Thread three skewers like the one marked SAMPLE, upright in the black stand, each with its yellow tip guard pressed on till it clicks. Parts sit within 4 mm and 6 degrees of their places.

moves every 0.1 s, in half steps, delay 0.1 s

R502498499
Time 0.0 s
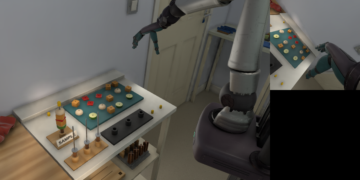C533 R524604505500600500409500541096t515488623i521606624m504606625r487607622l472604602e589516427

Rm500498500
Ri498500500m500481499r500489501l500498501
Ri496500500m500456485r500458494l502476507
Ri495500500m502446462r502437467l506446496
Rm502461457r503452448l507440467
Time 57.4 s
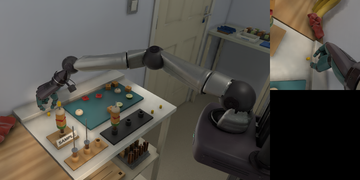C533 R417665461491599515413500451012t515528624i515565625m506544574r490540566l478539560e531598470

R505504493
R507512489502500499500
R507522487
R506526488t500505500i500495500
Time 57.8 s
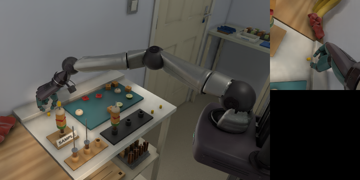C533 R417666460491598515413500451012t515528624i515565625m506544574r490540566l478539560e531598470

R505524491
R505518496i501495500
R504510499t500503500i501495500
Rt500503500i501495500
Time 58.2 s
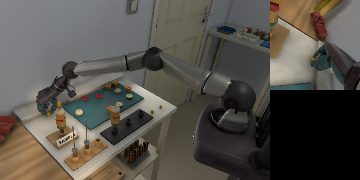C533 R418671458492598516413501451004t515533624i516560626m506544574r490540566l478539560e531599469

Rt500499500i500498500
Rt500503499i500496498m500500499l501500499
Rt501508498i501491497m500500497r500500497l501500497
Rt501511497i502490496
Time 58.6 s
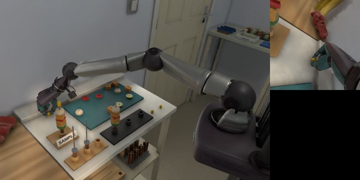C533 R418671458492598516413501451003t515533624i516558626m506544574r490540566l479539560e531600469

Rm500500497r500500497l501500497
R502494499t501511497i502490497m500500497r500500497l501501497
R502488499i501490497m500500497
R502476499m500500497r500500497l500500498
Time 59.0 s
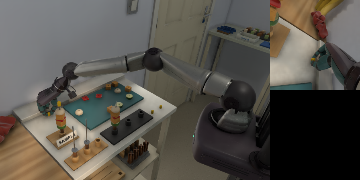C533 R418671458492598516413501451002t515534624i517557625m507544570r490540562l479539556e531600470

R503466500m500500497r500501497l500500498
R513454497500502500500e512474511
R534446491500506500500m500500497r500501498l500501498e530456527
R559438484500512500500e547428539
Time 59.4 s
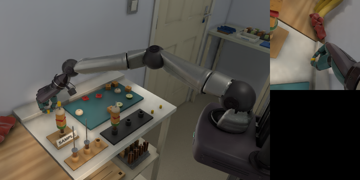C533 R418667458492598516413501451002t515534624i516557625m507544567r490541558l479540553e532596470

R581432479500516500500m500500497r500501498e562398540
R598430473500520500500e569376529
R610430468499522498500m500501498r499501499l500501499
R616432466499524498500
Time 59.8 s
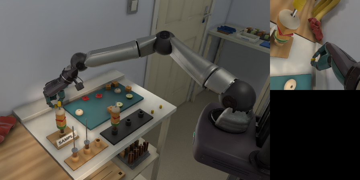C533 R430655455493598517409500459002t515534624i516557625m507544563r490541556l479541552e541580477

R618434465499526498500
R621434465499528498500e577358456
R622436464499530498500e579364442
R622438464500530497500e580374431
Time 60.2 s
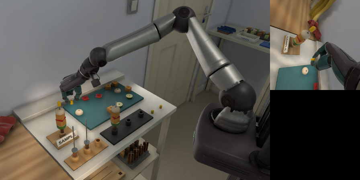C533 R450644449495598517404500473002t515534624i516557625m507545562r490542556l478542551e555555473

R621438462500528497500e584382420
R619440463502526499500e588394414
R618442465500524500500
R611448465500522500500
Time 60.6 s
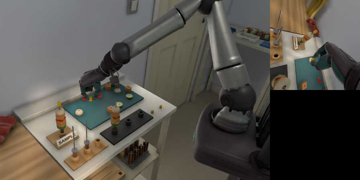C533 R471633443499598518401501490002t515534624i516557625m507545562r490542556l478542551e570533460

R597454468499520498500
R578466473500516497500
R558476479500512497500
R536486487
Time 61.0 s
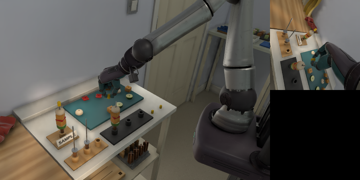C533 R488625437501598518400500502002t515534624i516557625m507545562r490542556l478542551e585521444

R518494493
hold
hold
R502498499
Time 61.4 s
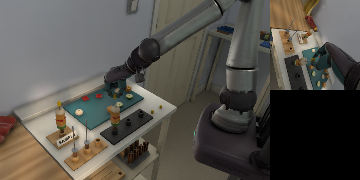C533 R493624436502598518400501505002t515534624i516557625m507545562r490542556l478542551e589518439

hold
R503498498t501512496i502488496r500501500
R505500496499500498500
R508502494499500496500
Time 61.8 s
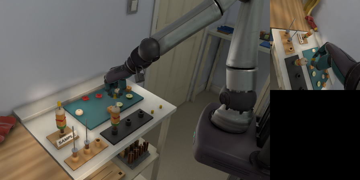C533 R493624435502598518400501505002t515534624i516557626m507545562r490542556l478542551e589518439

R509504493498500494500
R508508494
R507514497
R506516498e489506509
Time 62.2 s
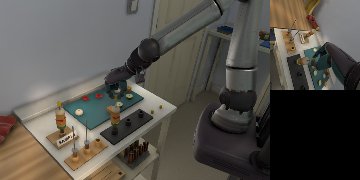C533 R494625434505598517400504505002t515535624i516557626m507545562r490543556l478542551e588519440

R504516499e488506510
R503516500e486506508
R501516502e487504503
R501514502e488504502
